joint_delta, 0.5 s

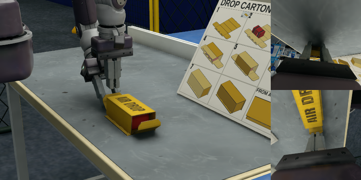R joints -35 60 -13 115 11 16 -63, 387 50 77, 0 7 -100, -100 5 0, 5. L joints 5 43 50 80 74 42 -168, 389 71 21, -4 -65 -76, 100 -5 0, 32. Torso joints 778. Base. Camera -74 -965 416, 44 84 -31, 88 -47 -3

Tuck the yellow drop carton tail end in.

R504497502506503495493502 L507519504481514547485500 B500500500
